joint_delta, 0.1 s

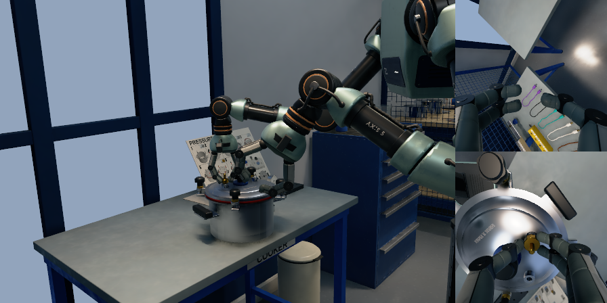R joints 36 -6 66 -5 -102 -2, 598 -191 202, 0 0 -100, 100 8 0, 18, tips 0 -19 147, 12 16 147, -12 16 147. L joints -12 28 141 19 -90 21, 438 282 319, 58 0 -81, -81 0 -58, 25, tips 0 22 130, 12 -20 131, -12 -20 130. Torso joints 943. Base. Camera 322 1064 556, 20 -96 -20, -98 -20 -4

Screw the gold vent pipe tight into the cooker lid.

R496500504500503748484t500508496i500495497m500495497 L501499500499499499500t500501500i500500500m500500500 B500500500
